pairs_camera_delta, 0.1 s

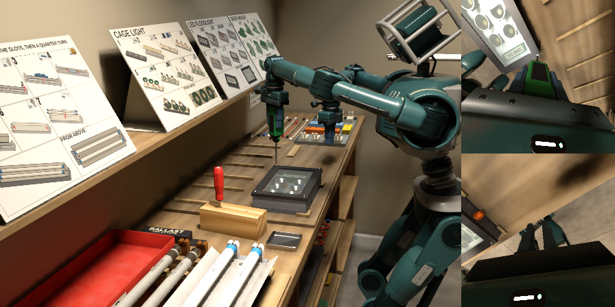R 381 -49 2003, 2 96 28, 63 -23 74, 17. L 157 -109 1871, 2 96 28, -51 -23 83, 42. Base. Camera 675, -2 -96 -29

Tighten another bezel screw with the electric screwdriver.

R: position x=+0 y=+0 z=+0 rotation rx=+0.0 ry=+0.0 rz=-0.1 | L: position x=+1 y=-15 z=-5 rotation rx=+0.0 ry=-0.4 rz=-0.2 grip=-10 | base forward=+0 left=+0 turn_left=+0.0
